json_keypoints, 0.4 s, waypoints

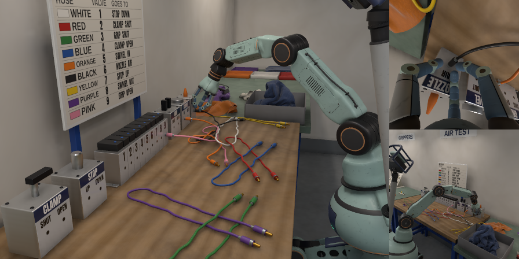R 621 -320 69, 46 2 -89, -3 100 0, 23, tips 0 -33 146, 12 5 146, -10 7 148. Base. Camera 179 1203 461, 28 -91 -30, -96 -29 -1
{"arm": {"points": [565.3, -321.5, 175.6, 621.5, -340.9, 69.1, 620.2, -298.3, 69.2], "thumb": [0.0, -32.6, 145.9], "index": [12.2, 4.9, 145.8], "middle": [-10.4, 6.6, 147.8]}, "base": [0.0, 0.0, 0.000]}

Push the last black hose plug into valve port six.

{"arm": {"points": [531.8, -300.1, 213.9, 572.1, -343.2, 107.3, 590.5, -305.8, 107.3], "thumb": [0.0, -33.6, 145.9], "index": [10.4, 5.7, 146.3], "middle": [-9.4, 5.4, 147.7]}}
